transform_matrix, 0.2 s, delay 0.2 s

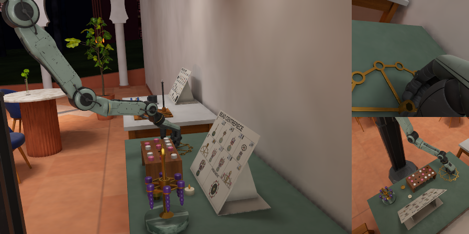R 671 284 23, 3 1 -100, 91 40 3, 17, tips 20 39 148, 30 76 149, 8 75 149, -13 49 71. Camera 400 -1418 594, 17 96 -23, 98 -19 -5
matrix: -0.404 0.914 0.026 0.671 0.915 0.404 0.006 0.284 -0.005 0.027 -1.000 0.023; gripper: 0.017; thumb: 0.020 0.039 0.148; index: 0.030 0.076 0.149; middle: 0.008 0.075 0.149; ring: -0.013 0.049 0.071

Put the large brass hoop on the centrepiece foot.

matrix: -0.404 0.914 0.026 0.671 0.915 0.404 0.006 0.284 -0.005 0.027 -1.000 0.025; gripper: 0.000; thumb: 0.021 0.052 0.144; index: 0.029 0.069 0.147; middle: 0.008 0.069 0.147; ring: -0.013 0.052 0.067
